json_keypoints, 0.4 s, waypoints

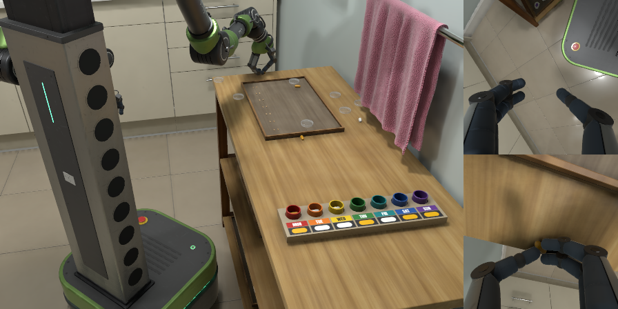R 675 -105 760, 0 0 -100, -91 40 0, 0, tips 0 -9 129, 12 9 131, -12 6 130. L 189 237 687, 34 5 -94, -93 -14 -34, 49, tips 0 34 146, 12 -33 147, -12 -33 147. Base. Camera -734 -982 1482, 67 49 -55, 58 -81 -3
{"right": {"points": [675.8, -105.2, 880.0, 684.5, -109.2, 760.0, 666.2, -101.1, 760.1], "thumb": [0.0, -9.4, 128.7], "index": [11.5, 9.2, 130.5], "middle": [-11.5, 6.3, 130.0]}, "left": {"points": [148.6, 230.8, 799.8, 156.9, 232.2, 675.1, 221.3, 241.6, 698.8], "thumb": [0.0, 33.8, 145.7], "index": [11.5, -32.5, 146.8], "middle": [-11.5, -32.5, 146.8]}, "base": [0.0, 0.0, 0.000]}

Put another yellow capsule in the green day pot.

{"right": {"points": [674.7, -106.4, 895.5, 683.2, -110.4, 775.5, 664.9, -102.2, 775.6], "thumb": [0.0, -8.7, 128.4], "index": [11.5, 7.2, 129.2], "middle": [-11.5, 6.8, 129.6]}, "left": {"points": [148.4, 230.7, 799.8, 156.8, 232.0, 675.2, 221.4, 241.5, 699.0], "thumb": [0.0, 34.0, 145.7], "index": [11.5, -32.5, 147.0], "middle": [-11.5, -32.5, 147.0]}}
